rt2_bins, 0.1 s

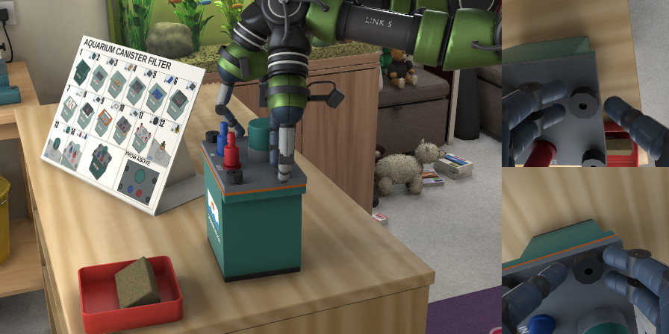R 670 -105 208, -12 5 -99, -99 -1 12, 31, tips 0 -24 145, 12 23 146, -12 24 146. L 634 68 208, 4 -12 -99, 5 99 -11, 32, tips 0 25 145, 12 -24 146, -12 -24 147. Base. Camera 736 1124 672, -5 -91 -40, -100 6 -2

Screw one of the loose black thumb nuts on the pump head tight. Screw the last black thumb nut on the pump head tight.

0 128 128 128 128 128 123 223 128 127 128 128 129 128 128 129 128 128 127 128 128 129 123 220 128 129 128 128 127 128 128 128 128 128 128 128
